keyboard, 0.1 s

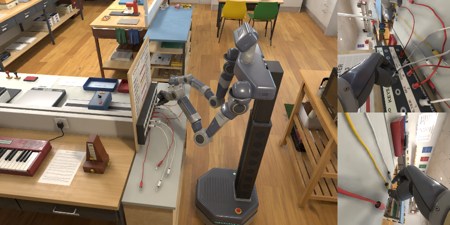R 31 1195 1952, -1 70 71, -99 -12 11, 10, tips 15 30 124, 16 65 125, 6 44 74, -10 40 66, -21 39 59. L -77 1049 1463, -70 72 3, -4 0 -100, 2, tips 12 -35 124, 16 -59 126, 7 -45 63, -10 -43 56, -22 -42 51. Base. Camera 1222, 0 61 79, 100 1 0

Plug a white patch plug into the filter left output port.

R> f5 x10 L> w1 e1 z3 thumb 0 1 0 index 0 -2 0
